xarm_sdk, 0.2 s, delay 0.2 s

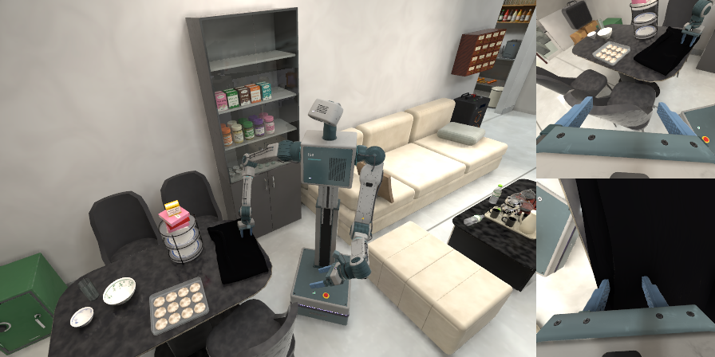R 181 -537 775, 6 -8 -99, 60 -79 10, 55. L 665 27 1099, 1 -83 -56, -94 19 -29, 110. Camera 1448 114 2162, -79 -28 -55, -28 96 -8
right.set_servo_cartesian([181.2, -537.4, 775.3, 174.0, 0.1, 37.3])
right.set_gripper_position(424)
left.set_servo_cartesian([664.7, 27.1, 1099.3, -153.0, -50.8, -123.0])
left.set_gripper_position(850)

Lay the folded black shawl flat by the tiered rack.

right.set_servo_cartesian([182.1, -537.5, 783.9, 176.5, 0.1, 37.3])
left.set_servo_cartesian([664.9, 27.0, 1099.2, -152.9, -50.8, -123.1])
